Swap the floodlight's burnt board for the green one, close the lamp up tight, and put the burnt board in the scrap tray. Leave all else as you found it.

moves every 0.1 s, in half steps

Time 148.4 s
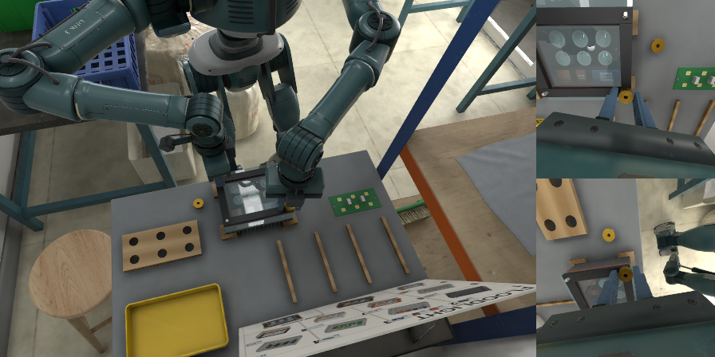C560 R480669342500600500469500595026e406601348 L520668324500600499600500500027e561607388

R500500500500400500500e502492500 L500500500500390500500e500500498
R500500500500402500500 L500500500500392502500
R500500500500438500500 L500500500500432502500
L500500500500474500500
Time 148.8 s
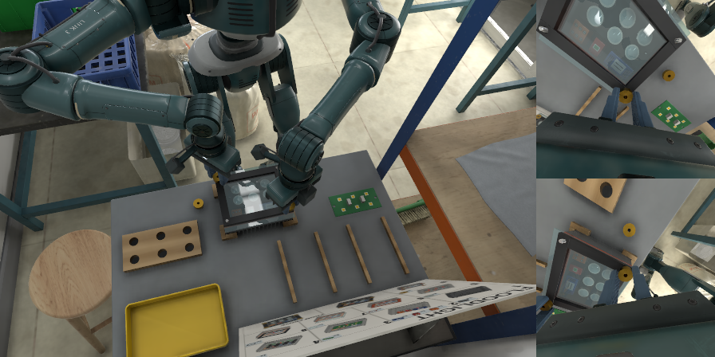C560 R480669342500600500416500554024e406600348 L520668324500600500573500568022e561607388

hold
R500500500500500500500
R500500500500492500500 L500500500500492500500
R500500500500454500500 L500500500500450500500
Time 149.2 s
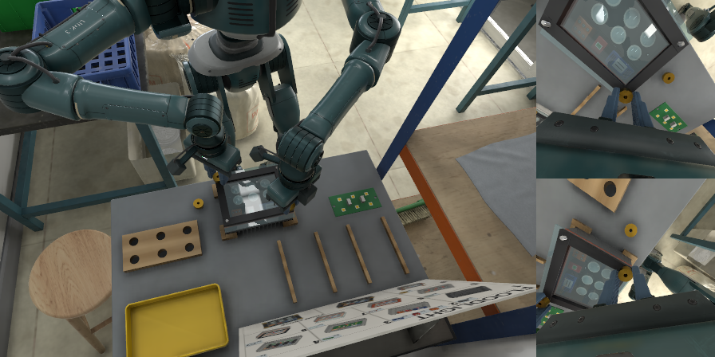C560 R480669342500600500414500550024e406600348 L520668324500600500570500572022e561607388

R500500500500416500500 L500500500500406500500
R500500500500398500500e504494499 L500500500500388500500
R500500500500394500500 L500500500500384502500
R500500500500392500500 L500500500500380502500
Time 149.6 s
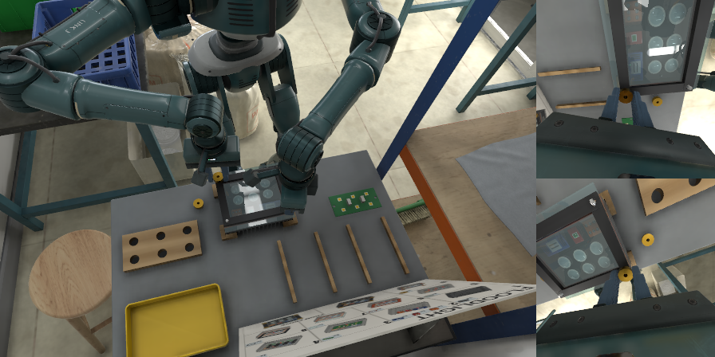C560 R480669342500600500402500482024e406600348 L520668324500600499499501600022e561607388

R500500500500392498500e498496500 L500500500502380500500
R500500500500394498500 L500500500502382500500e496502501
R500500500500394498500e502496501 L500500500500382502500
R500500500500392498500 L500500500500386502500
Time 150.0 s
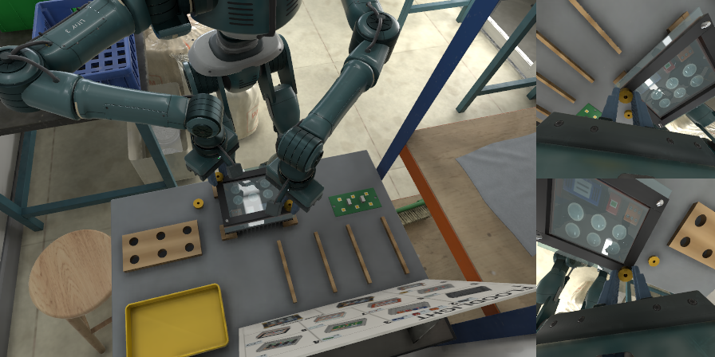C560 R480669342500600500445500416024e406599348 L520668324500600500421500561022e561608388

R500500500500388498500 L500500500500386500500
R500500500500384498500e502496500 L500500500502388500500
R500500500500384500500 L500500500500392502500
R500500500500382500500 L500500500500394500500
